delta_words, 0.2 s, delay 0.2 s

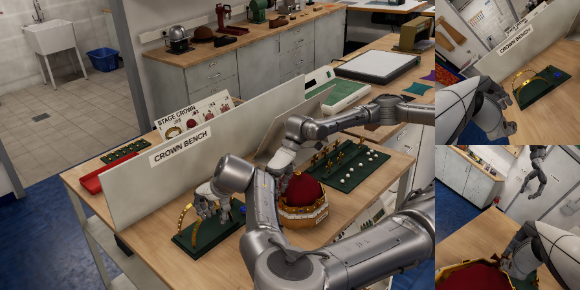R 127 799 1017, -7 99 -8, -75 -11 -65, 0, tips 17 40 132, 18 60 134, 7 48 68, -11 47 60. L -80 696 800, 0 100 0, 67 0 -74, 34, tips 14 -26 134, 25 -75 135, 7 -75 135, -11 -76 131. Base. Camera 1797, -6 50 86, 99 11 0

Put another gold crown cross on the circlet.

R right 1 up 42 away 1 cw 2t499498501i499502500m500499503r500499503 L right 0 open 1t500500500i500499500r500501500
